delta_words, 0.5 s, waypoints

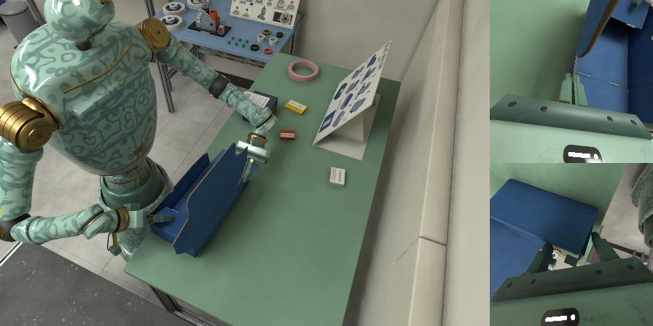R -271 882 486, 60 68 41, -80 53 28, 74. L -10 889 643, -33 64 -69, -91 -2 42, 2. Base. Camera 1726, 0 78 62, 100 1 0

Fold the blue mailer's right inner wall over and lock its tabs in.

R right 1 down 6 tipaway 0 close 1 L left 1 down 2 near 1 tipaway 0 close 2 B500500500
